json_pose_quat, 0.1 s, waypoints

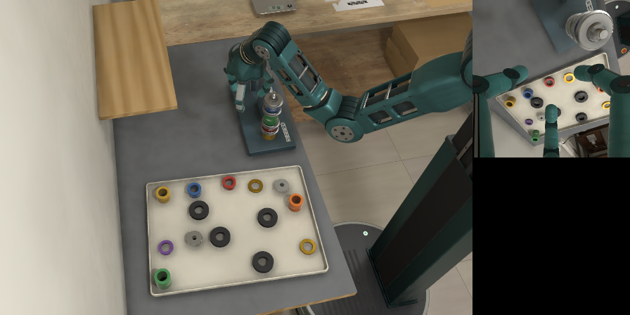R 460 -285 251, -1 -1 -100, -55 84 0, 66, tips 0 -41 152, 36 21 152, -35 20 152. Base. Camera 645 484 1124, -12 -55 -83, -98 19 2
{"arm": {"position": [0.460, -0.285, 0.251], "rotation": [0.008, 0.286, -0.958, 0.002], "gripper": 0.066, "thumb": [0.000, -0.041, 0.152], "index": [0.036, 0.021, 0.152], "middle": [-0.035, 0.020, 0.152]}, "base": [0.000, 0.000, 0.000]}

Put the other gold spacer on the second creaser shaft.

{"arm": {"position": [0.491, -0.272, 0.251], "rotation": [0.005, 0.321, -0.947, 0.003], "index": [0.035, 0.021, 0.152]}, "base": [0.000, 0.000, 0.001]}
